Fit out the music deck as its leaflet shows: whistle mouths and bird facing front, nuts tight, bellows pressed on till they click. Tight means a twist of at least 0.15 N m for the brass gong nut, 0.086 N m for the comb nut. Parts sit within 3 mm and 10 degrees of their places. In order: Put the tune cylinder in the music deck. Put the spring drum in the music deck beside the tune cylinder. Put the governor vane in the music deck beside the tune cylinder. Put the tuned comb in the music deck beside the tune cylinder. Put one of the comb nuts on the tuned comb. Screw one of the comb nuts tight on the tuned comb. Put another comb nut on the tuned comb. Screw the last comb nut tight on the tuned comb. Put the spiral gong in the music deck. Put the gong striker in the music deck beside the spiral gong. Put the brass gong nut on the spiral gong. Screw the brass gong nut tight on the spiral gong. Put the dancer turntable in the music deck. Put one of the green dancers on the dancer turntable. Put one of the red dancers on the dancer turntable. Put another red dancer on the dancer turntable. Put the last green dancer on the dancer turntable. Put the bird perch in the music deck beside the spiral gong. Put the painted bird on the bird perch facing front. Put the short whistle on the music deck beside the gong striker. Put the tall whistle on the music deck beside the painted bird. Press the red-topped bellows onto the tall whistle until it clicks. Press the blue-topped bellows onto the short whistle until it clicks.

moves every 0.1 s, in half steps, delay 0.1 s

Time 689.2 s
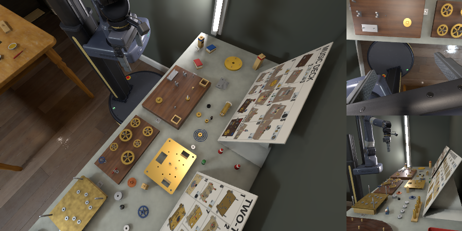C564 R456611361500600501472501404110e424521431

hold
B504498500
B516492500
B530486500
B541480500
B546478500
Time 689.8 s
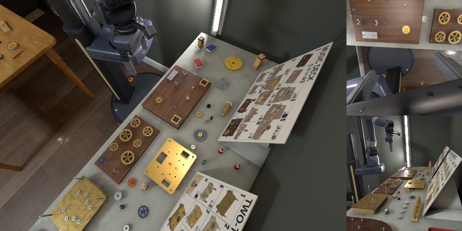C564 R464611354500600501472501404110e429521426

B545478500
B538482500
B526488500
B511495500
hold
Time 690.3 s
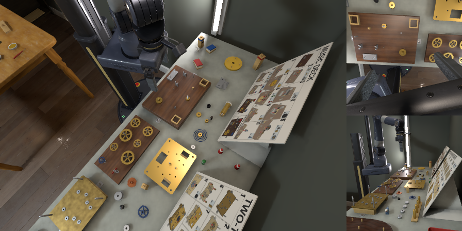C564 R480612339500600501472501404110e446521410

hold
R523500500500494500460 B501500500
R553502496500488500460
R583504495500478500460
R605506494500468500460
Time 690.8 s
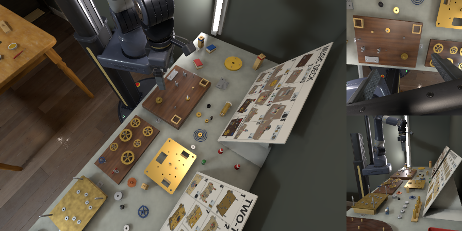C564 R488612339500600501478501402096e449521408

R622512494500456500460
R630522495501448498460
R627536496501444498464
R621552496499440497500
R613570495499438497500
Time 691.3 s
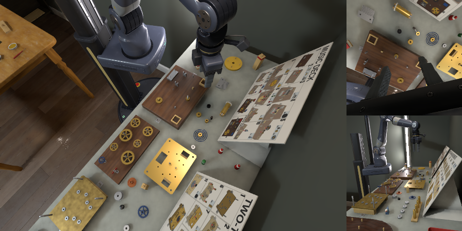C564 R520618338499600501523501403051e465526395

R600584494499440497500
R579602495499442497500
R559614496499446497500
R539616499498454499500
R520608499498464499500
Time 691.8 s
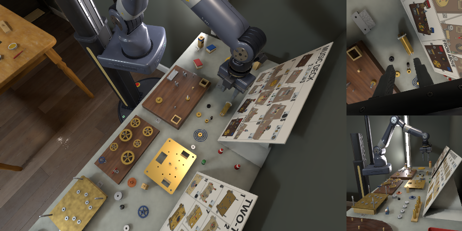C564 R543644336499600501569501428037e486540383

R507582498499478497500
R500554500501488498500
R497524501
hold
hold
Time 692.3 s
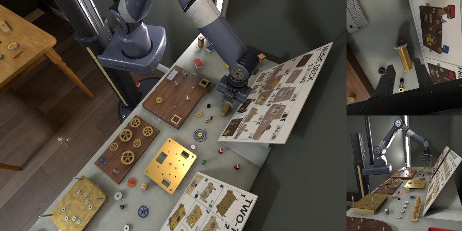C564 R545661336500600501579500439037e494549378

hold
R498500499
R498510499
R500526500498498499500
R499542502
R499552502
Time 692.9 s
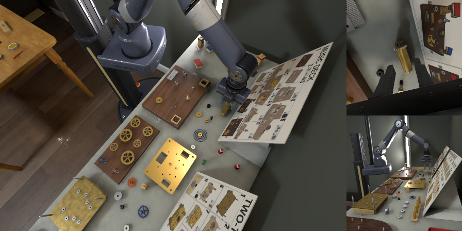C564 R545663336500600500580500440037e495550377

R500548500
R500532500
R500516500
R497506501
hold
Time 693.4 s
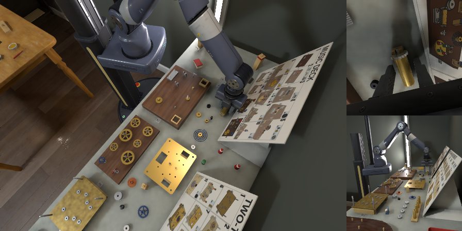C564 R545674336500600500580500440037e499556374

hold
R498498499500500500476
hold
hold
hold
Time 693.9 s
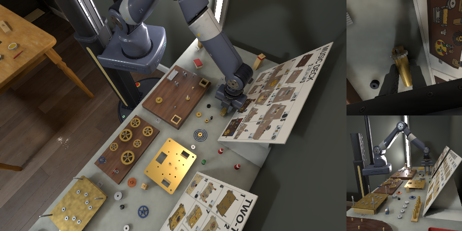C564 R545674336500600500580500440021e499556374

hold
hold
hold
R499498502500500500490
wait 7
R496496500
hold
hold
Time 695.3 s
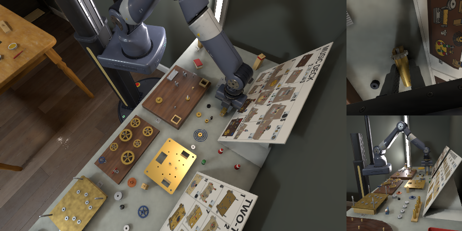C564 R545674336500600500580500440020e499555374

hold
R497482501
R497460501
R491438507
R479424518
R452424538
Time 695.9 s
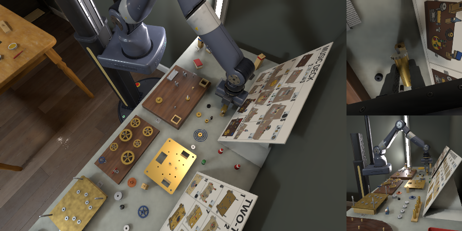C564 R544666337500600500580500440020e496551376

R429434555
R413454568
R404472575500498500500
R401488578
R401496578
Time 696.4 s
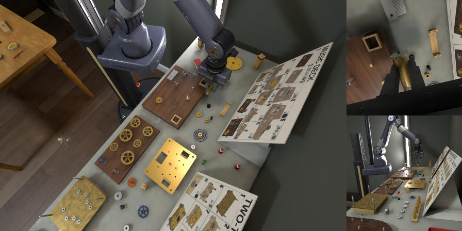C564 R528652350501600499580499440020e479533390

R401500578
R406500574
R421508563
R440518548
R467526526
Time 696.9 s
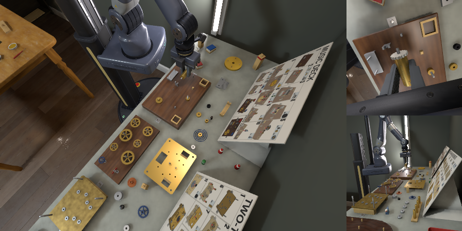C564 R500652372501600499580499440020e463524403

R488530510
R497520501
hold
hold
hold
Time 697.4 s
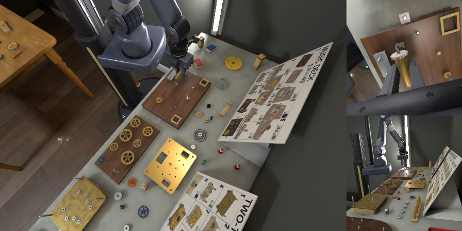C564 R496658376500600499580499440020e465525401

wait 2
R501500498
hold
R500500500
hold
R500500500
hold
R500504500
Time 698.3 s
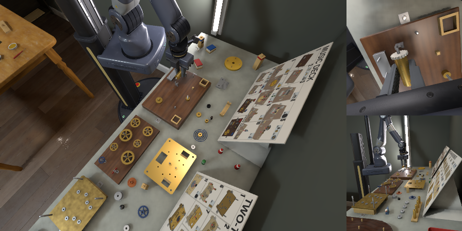C564 R496658375500600499580499440020e465525401

R498508499
R496510499
R496510499500502500500
R498510499
R500510500
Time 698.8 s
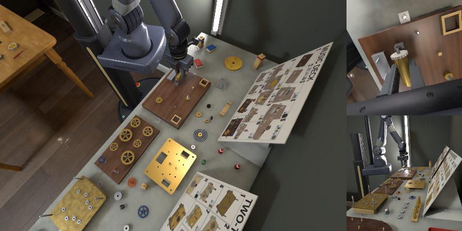C564 R496660375500600499580499440020e467526400

R500508500
R500508500
R500510500
R500510500
R498510499
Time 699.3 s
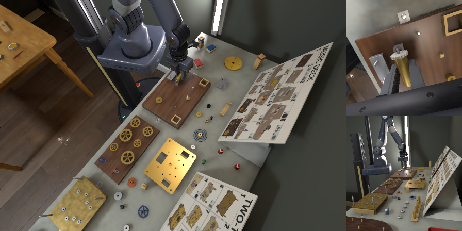C564 R496662375500600499580499440020e469527397

R498510499
R500510500
R500508500
R500508500
R500510500
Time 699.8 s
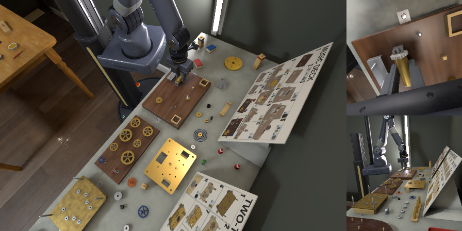C564 R496665375500600499580499440020e472528395

hold
hold
hold
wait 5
R498500499500500500515
R498500499500500500511
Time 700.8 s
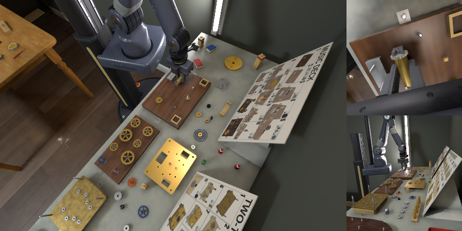C564 R496667375500600499580499440020e473529394

hold
hold
hold
hold
R497482501
R498462499
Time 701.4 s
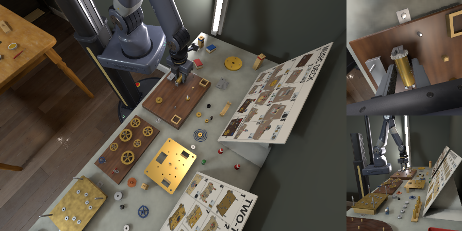C564 R496666375500600499580499440031e473529394

R498448495500502500500
R493444485500506500514
R477446457500512500500
R463452429500518500500
R453470408500524500500
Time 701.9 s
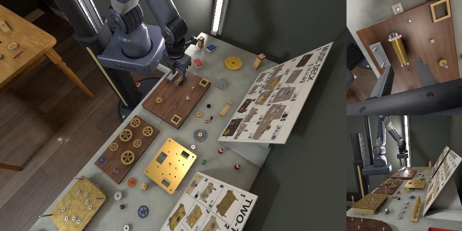C564 R492653369501600499576499435045e461524402

R446486393499528502500
R444496387499532502500
R442500387499534502500
R441502389500536500500
R442502387500540500500
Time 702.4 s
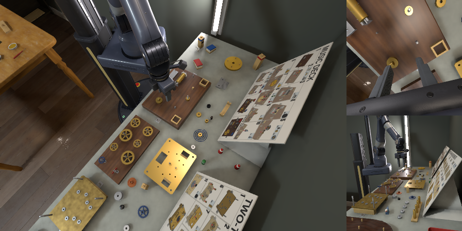C564 R478649340500600500554499416045e456525392

R444502387499540502500
R444502387499540502500
R444502387497542501500
R444502387497542501500
R441502389500540500500
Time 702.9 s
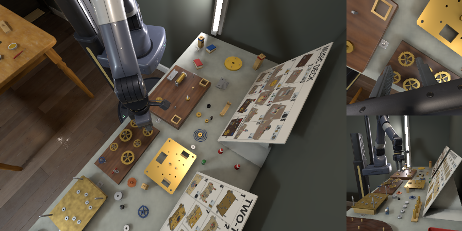C564 R464649313500600500523500403045e452533373

R442502387500540500500
R444500387500540500500
R445500390497538501500
R444500392497536501500
R444500392498532499500
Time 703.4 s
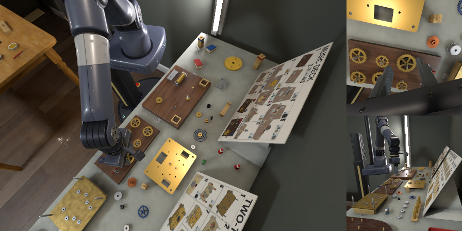C564 R448649282500600500486500401045e445548354

R447502395500528500500
R451502401499526502500
R459506414497520501500
R466514432498514499500
R479524458498510499500
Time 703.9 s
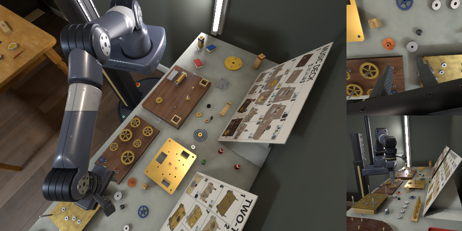C564 R434650255500600501461501408045e439573337

R492530482497506501500
R501520498
hold
R500498500
hold
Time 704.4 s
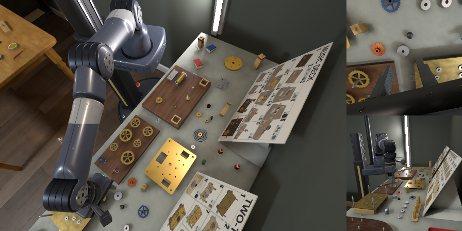C564 R431656249500600500456500410045e437585332

hold
hold
hold
R501498503
R502498505
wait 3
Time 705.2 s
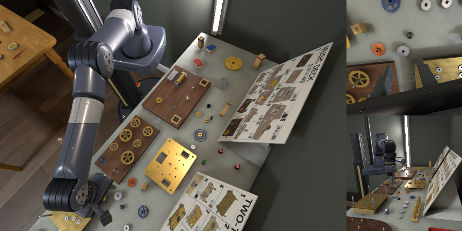C564 R431656249500600500456500410045e437584333

R502516501
R504536501
R506552500
R507556498
R505556498
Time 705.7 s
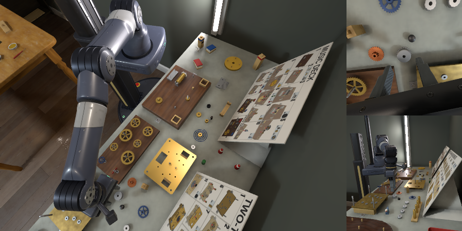C564 R432664249500600500456500410045e437587332

R502552501
R501540503
R501524503
R499510502
hold
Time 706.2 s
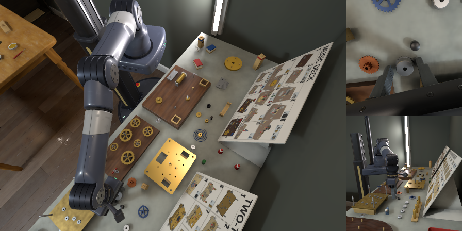C564 R433675249500600500456500410045e438594330

hold
R502498501500500500476
hold
hold
R499498502
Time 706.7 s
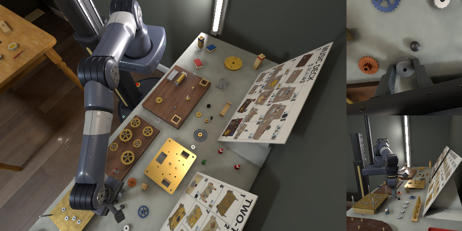C564 R433676249500600500456500410035e438595330

hold
hold
hold
R499498502500500500490
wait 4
R501480503
R501460503
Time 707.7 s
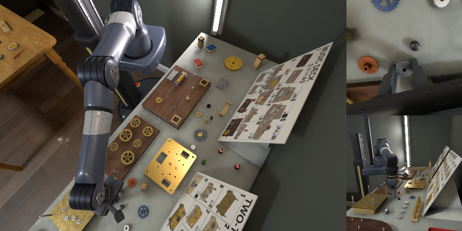C564 R433675249500600500456500410029e438595330

R499448502
R501442503
R507428511
R516416527
R531416554
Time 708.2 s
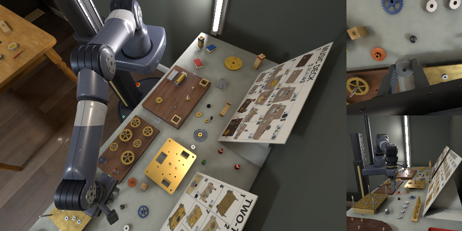C564 R434659250500600500456500410029e438586332

R547428579
R559448599
R563468611
R568484617
R569492617
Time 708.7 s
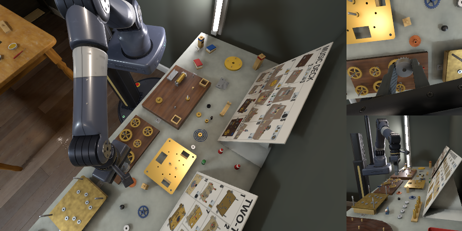C564 R448645274499600499456499410029e445554349

R568496617
R568498617501500498500
R568500617
R568500617
R568500615
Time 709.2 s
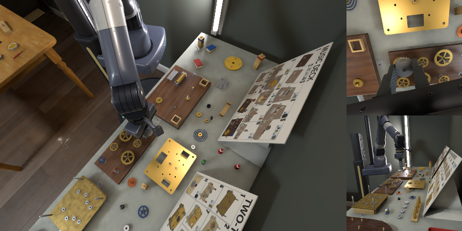C564 R467645305500600499456499410029e452536369

R570498616
R569498617
R568500615
R570500616503500499500
R570500616
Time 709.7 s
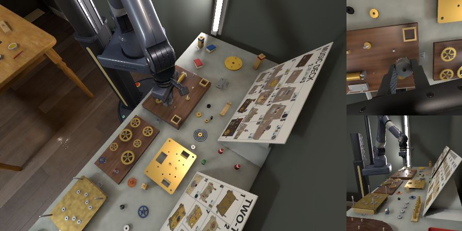C564 R484644333499600499456499410029e458527388

R570498616
R568498615
R569500613
R567502608
R553512588
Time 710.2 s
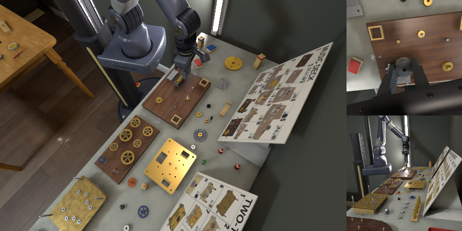C564 R504645367499600499456499410029e461523403

R538524563
R522544534
R508562512
R502562501
R501550498501500498500
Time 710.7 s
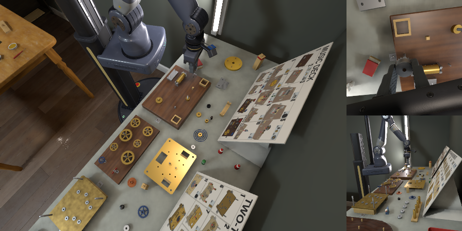C564 R511656379499600500456500410029e470526403

R500526500
R500508500
hold
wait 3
R499500497
hold
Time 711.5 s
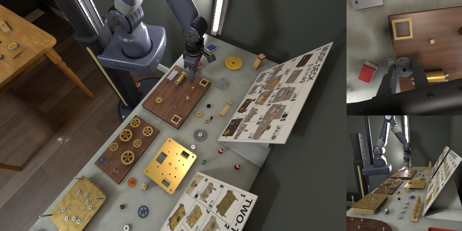C564 R511661379500600500456500410029e476528400

R498500499
hold
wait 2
R498502499
R497506501
R497510501
